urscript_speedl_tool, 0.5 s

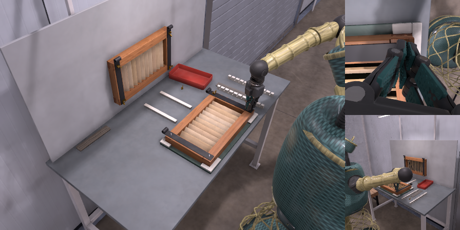R 406 1049 1172, 0 100 -1, 54 0 -84, 3. Base. Camera 1127, 0 69 72, 100 0 0

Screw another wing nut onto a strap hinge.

speedl(in_tool([-0.001, 0.001, -0.006, 0.00, 0.01, 0.93]), a=5)
rq_move(255)
set_base([0.000, 0.000, 0.000])
